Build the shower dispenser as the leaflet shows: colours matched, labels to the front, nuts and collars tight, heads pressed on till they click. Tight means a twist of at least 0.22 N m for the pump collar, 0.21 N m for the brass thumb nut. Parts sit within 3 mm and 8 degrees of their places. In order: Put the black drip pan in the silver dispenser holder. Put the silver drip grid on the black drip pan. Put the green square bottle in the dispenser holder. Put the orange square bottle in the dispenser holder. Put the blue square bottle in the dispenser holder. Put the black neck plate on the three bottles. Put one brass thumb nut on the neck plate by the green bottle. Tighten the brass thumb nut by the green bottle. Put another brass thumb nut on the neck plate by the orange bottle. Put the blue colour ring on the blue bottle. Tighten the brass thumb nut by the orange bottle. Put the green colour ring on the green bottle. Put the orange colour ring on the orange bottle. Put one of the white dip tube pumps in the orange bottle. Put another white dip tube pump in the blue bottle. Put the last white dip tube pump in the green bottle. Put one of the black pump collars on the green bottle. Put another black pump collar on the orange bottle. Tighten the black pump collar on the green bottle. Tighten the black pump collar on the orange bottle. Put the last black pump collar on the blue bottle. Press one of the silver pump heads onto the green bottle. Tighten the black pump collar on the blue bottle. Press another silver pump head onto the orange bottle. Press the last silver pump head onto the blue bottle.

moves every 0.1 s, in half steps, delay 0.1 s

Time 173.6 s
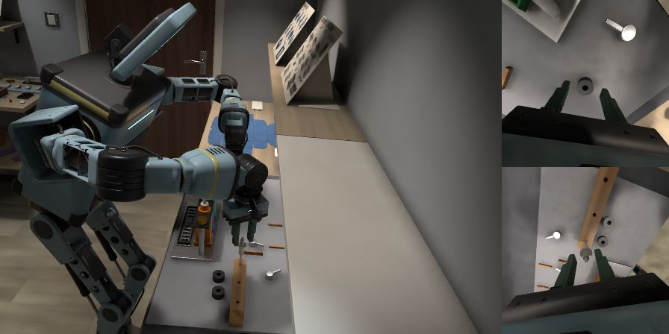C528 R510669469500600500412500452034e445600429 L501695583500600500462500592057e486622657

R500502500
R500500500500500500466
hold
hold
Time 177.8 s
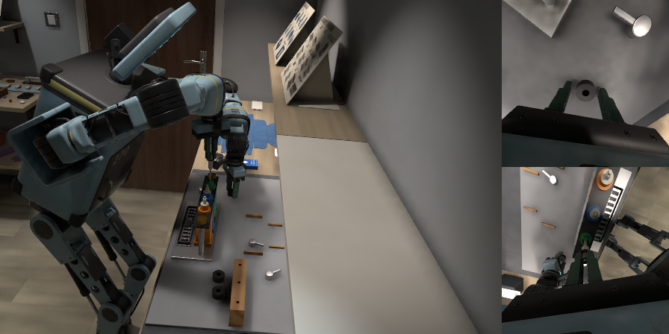C528 R481647542502600501413502451009e460577468 L502702584500600501460499592036e486625656

R500544500 L500500500500500500490
R500526500 L500500500500500500490
L500500500500500500490
R500500500
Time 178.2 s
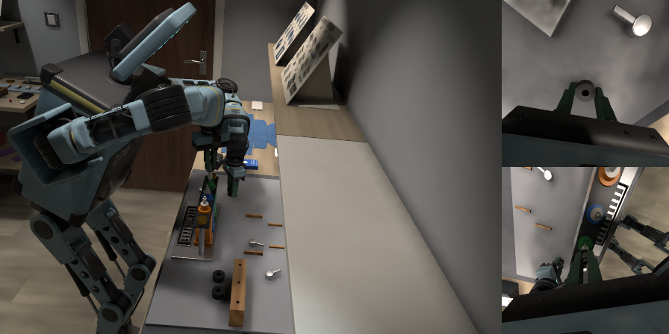C528 R482654542502600501413502451009e461579469 L502702584500600501460499592034e486625656

L500500500
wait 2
R500502500
R498506501
R498510501498502501500
R500510500
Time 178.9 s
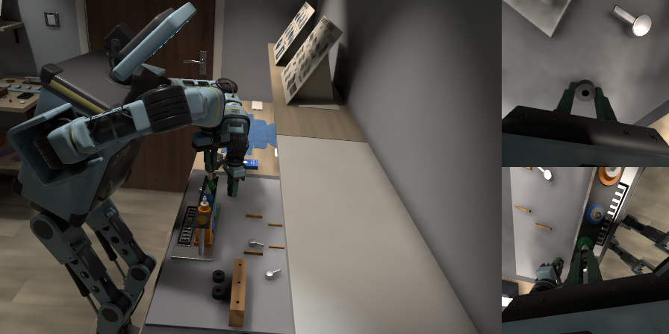C528 R481655542502600501413502452009e461579470 L502702584500600501460499592034e486625656

R500510500
R500510500
R500510500
R500510500
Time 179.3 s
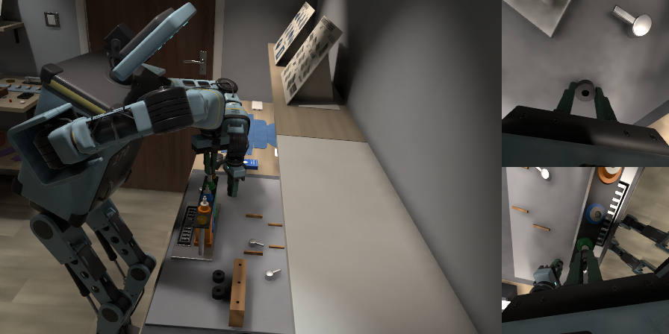C528 R481658542501600500412501452009e462580470 L502702584500600501460499592034e486625656

R500512500
R500512500
R500510500
R500510500
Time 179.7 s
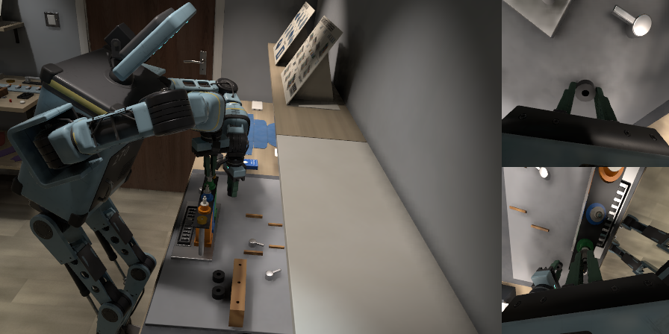C528 R481660542501600500412501452009e462581470 L502702584500600501460499592034e486625656

R500510500
R500510500
R500510500
R500510500
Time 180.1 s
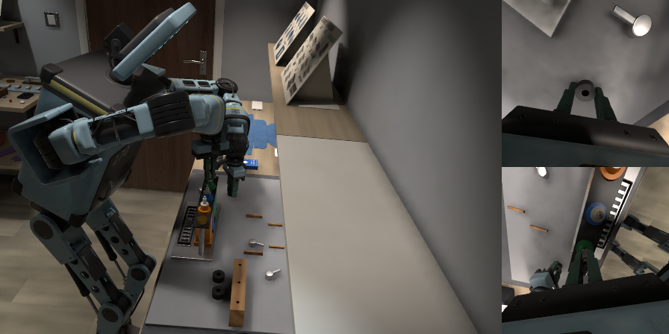C528 R481662542501600500412501452009e463582471 L502702584500600501460499592034e486625656

R500508500
hold
hold
hold
